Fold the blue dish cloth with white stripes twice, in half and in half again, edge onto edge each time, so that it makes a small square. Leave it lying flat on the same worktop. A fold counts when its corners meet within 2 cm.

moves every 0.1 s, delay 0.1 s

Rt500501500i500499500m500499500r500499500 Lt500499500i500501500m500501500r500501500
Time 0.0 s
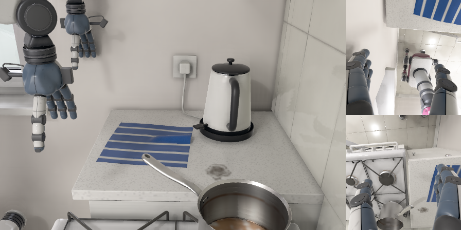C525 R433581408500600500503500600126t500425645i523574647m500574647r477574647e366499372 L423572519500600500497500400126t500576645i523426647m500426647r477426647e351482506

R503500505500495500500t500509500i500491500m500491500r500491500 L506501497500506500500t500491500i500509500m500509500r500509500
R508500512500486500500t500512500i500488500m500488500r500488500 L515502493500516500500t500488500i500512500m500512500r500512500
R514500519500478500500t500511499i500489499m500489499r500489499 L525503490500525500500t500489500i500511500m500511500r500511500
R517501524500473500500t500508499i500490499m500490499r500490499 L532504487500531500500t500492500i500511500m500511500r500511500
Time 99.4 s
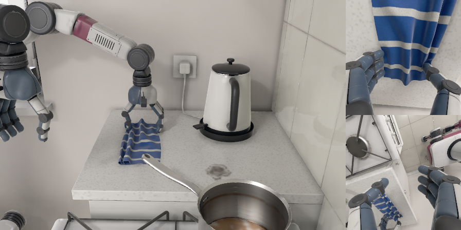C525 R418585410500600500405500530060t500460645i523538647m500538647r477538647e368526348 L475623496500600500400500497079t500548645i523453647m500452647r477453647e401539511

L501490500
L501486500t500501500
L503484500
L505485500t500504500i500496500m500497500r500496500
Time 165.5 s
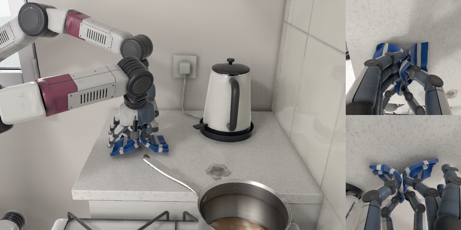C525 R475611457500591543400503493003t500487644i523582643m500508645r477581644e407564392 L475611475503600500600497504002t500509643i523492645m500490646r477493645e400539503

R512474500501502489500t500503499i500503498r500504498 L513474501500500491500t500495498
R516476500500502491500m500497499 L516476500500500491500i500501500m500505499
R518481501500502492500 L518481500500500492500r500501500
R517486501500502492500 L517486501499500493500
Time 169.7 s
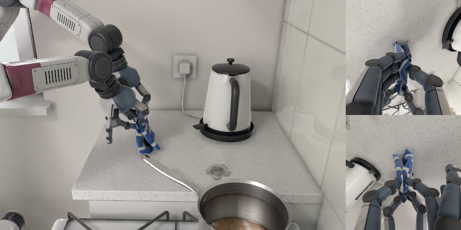C525 R473603457536584541408539501003t500487644i523586641m500508645r477586641e399550373 L473603475536593498593465504001t500509643i523494645m500490646r477494645e384518504

hold
hold
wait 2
R496502500 L496502500
R492504500 L492504500500500499500
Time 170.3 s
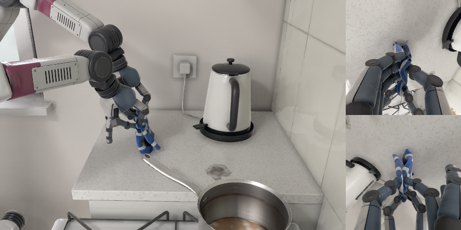C525 R473603457536584541408539501003t500487644i523586641m500508645r477586641e399550373 L473603475535593498593465504001t500509643i523494645m500490646r477494645e384518504

R488506500 L489505500
R486507500 L486507500
R484509500 L484509500500500501500
R483510500500499501500 L483510500e495495503
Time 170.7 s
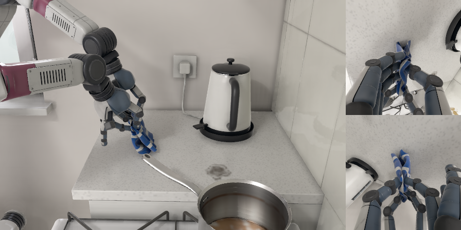C525 R468605457536584541408539501003t500487644i523586641m500508645r477586641e398549371 L469605475536593498593464504001t500509643i523494645m500490646r477494645e381516504

R484509499500499502500 L484509500500500502500
R488507500 L488507500
R493504500 L493504500
L498502500
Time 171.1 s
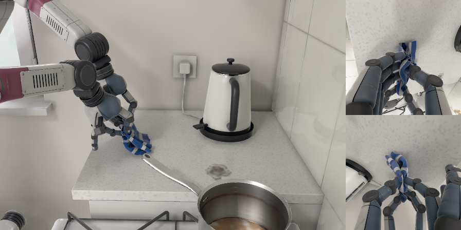C525 R462608457535584541408538500003t500487644i523586641m500508645r477586641e397548368 L463608476535594498594465504001t500509643i523494645m500490646r477494645e379514505

hold
hold
hold
R499495499500500504500 L498495499500500504500
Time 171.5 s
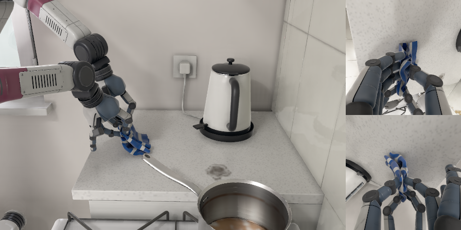C525 R461609457535584542407538500003t500487644i523586641m500508645r477586641e397548368 L462609476535594498594466504001t500509643i523494645m500490646r477494645e379514505

R497490499500499507500 L496490499500500508500
R495487500500498510500 L495486500500500511500
R493486500500497513500 L493485500501499513500
R492485500500497514500 L491486500501500514500
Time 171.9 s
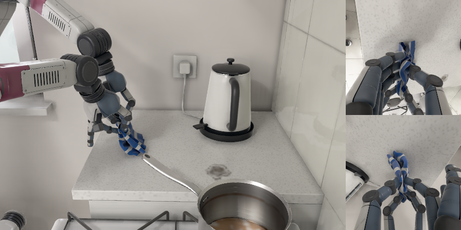C525 R460606457528586542405531500003t500487644i523586641m500508645r477586641e397549368 L460606475527596499596473504001t500509643i523494645m500490646r477494645e381515508

R490486500500497515500 L490487500500500515500
R488488501501496516500 L488487500500500517500
R487489501501496516500t500503499m500496499 L487489500500500517500
R486491500500496516500t500504498i500498501m500494498r500497501 L487492500500500516500
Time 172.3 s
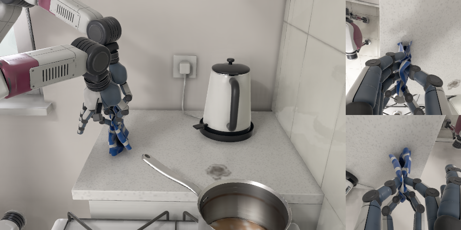C525 R455600457505590544400508495003t500487644i523586641m500508645r477586641e399550372 L455599475503600500600497504001t500509643i523494645m500490647r477494645e385518509

R486493501500496515500t500503499m500495499r500497502 L486494501501500516500
R486497501501497514500t500505499i500497501m500494498r500496502 L486497501501500515500t500495498
R486499500501497513500t500503500m500497499r500499501 L486499500500500513500
R488500500500497510500t500503499r500501499 L488500499500500511500
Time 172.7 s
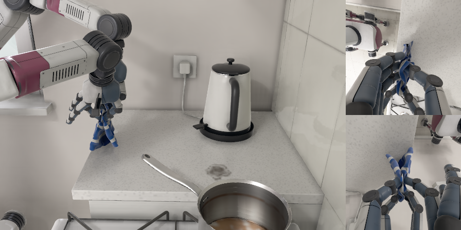C525 R448597457483588544402486489002t500488644i523584642m500507645r477583643e401553377 L449597476481598501598519504001t500508643i523494645m500490647r477494645e390523509

R491499501500498507500t500504499i500502499m500496499r500503498 L491499500500500508500t500495498r500501499
R496500500500499504500 L495500500500500505500
R499500499500500502500i500503499m500495498r500502499 L499500500
R500500500
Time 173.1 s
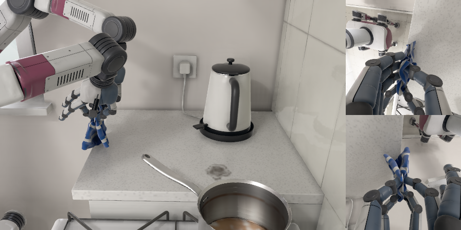C525 R444596457472585544404475486003t500488645i523584642m500508646r477584642e402554378 L445596476469595500595531504001t500508643i523494645m500489647r477495645e392526509

Rr500501499
hold
Ri500500499
hold
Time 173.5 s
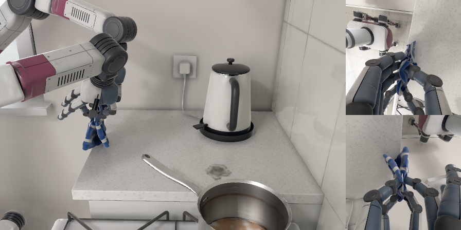C525 R444596457471585544404475486002t500488645i523586641m500508646r477585641e402554379 L445596476469595500595531504001t500508643i523494645m500489647r477495645e392526509

hold
Ri500501500
hold
hold
R493501500500500501500 L493501500500500501500
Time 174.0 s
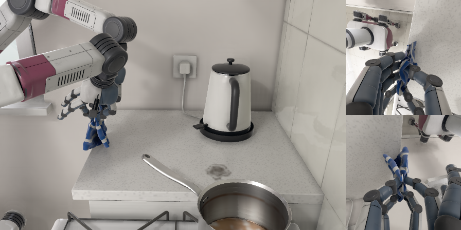C525 R444596457471585544404475486002t500488645i523587640m500508646r477586641e402554379 L445596476469595500595531504001t500508643i523494645m500489647r477495645e392526509

R483501500500499502500 L484501501501500502500
R477501501500499503500 L477501501501500503500
R476503501500499504500 L475502501500500504500
R478507501500499505500 L478507501500500505500
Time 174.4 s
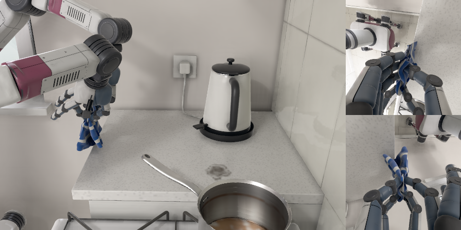C525 R438597457469584544405472486002t500488645i523587641m500508646r477586641e401554375 L439597476466594501594534505001t500508643i523494645m500489647r477495645e390523510

R481510501501499505500 L481511501500500506500e500500511
R487514500501499504500 L487514501e505504510
R494517500 L495516501500500502500
R500518500 L500517500
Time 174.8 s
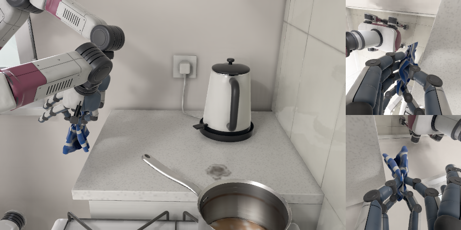C525 R430601458463582544407467484002t500488645i523587641m500508646r477586641e401556371 L431601476460592501592540505001t500508643i523494645m500489647r477495645e389522514

R504517499 L503517499
R509513500 L510514500
R516508500500500499500 L517509500500500499500
R523505499500501498500 L523505500500500497500
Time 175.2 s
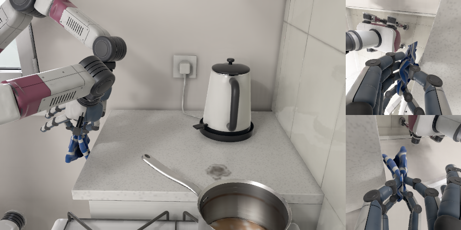C525 R431607458463582544407466484002t500488645i523587641m500508646r477586641e402560372 L431607476460591501591540505001t500508643i523494645m500489647r477495645e392525514

R527504499499501497500 L527504499500500497500
R528503499499501496500m500494498 L528503499500500497500
R529503499500501496500t500505498i500499501m500493497r500499501 L529504500500500496500
R525503499500501496500t500504499i500498501m500495498 L525503500500500495500
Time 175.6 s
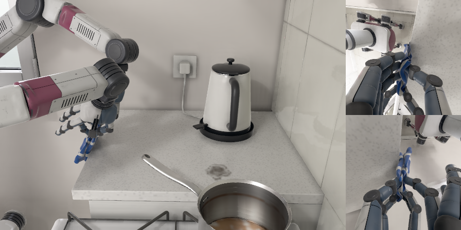C525 R443610457466583544406469485002t500488645i523587641m500508646r477586641e404561378 L443610476463593501593537504001t500508643i523494645m500489647r477495645e397533511

R520502500i500499500m500494498 L520502499500500496500
R512501500500501498500 L512500500
L504501500500500499500
R501500499500500499500r500501500
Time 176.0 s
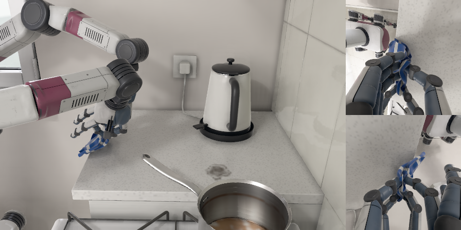C525 R451611457469584544405473486002t500488645i523585642m500508646r477585642e405563384 L452611476467594501594533504001t500508643i523494645m500489647r477494645e401538508

Rt500505498 L500499500
hold
hold
Rr500500499
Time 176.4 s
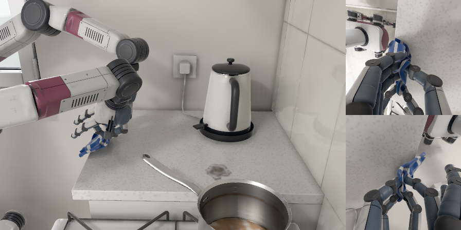C525 R451611457470585544405474486002t500488645i523586641m500508646r477586641e405563383 L452611476468595501595532504001t500508643i523494645m500489647r477494645e401538508

Rr500501499
R501500500r500501499 L501500500
R507502500500500499500 L507502500500500499500
R514505500499500498500 L514505499500500498500
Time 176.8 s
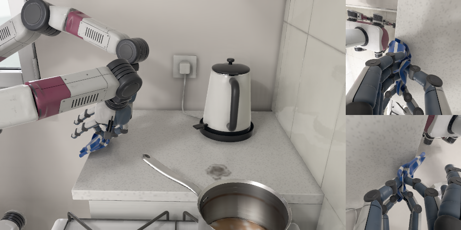C525 R452611457470585544405474486002t500488645i523586641m500508646r477586641e405563383 L452610476468595501595532504001t500508643i523494645m500489647r477494645e401538508

R518507500499501498500 L519507499499500498500
R520508500500501497500 L520508499499500497500
R520509500500501496500 L519508499500500496500
R518509499499501496500m500493497r500499500 L518509499500500496500
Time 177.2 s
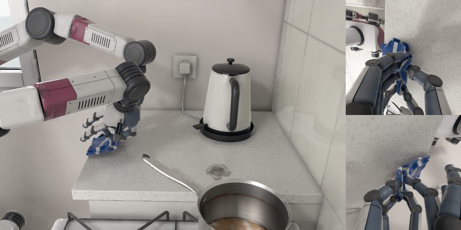C525 R459613457473586544404476487002t500488645i523586641m500508646r477587641e407565390 L459613475471596500595529504001t500508643i523494645m500489647r477494645e404545505

R516508500499501496500r500499501 L517509500500500496500
R515508500500501496500 L515508500500500496500
R514508499500501496500 L514507500500500496500
R512507499500501496500 L512507499500500496500
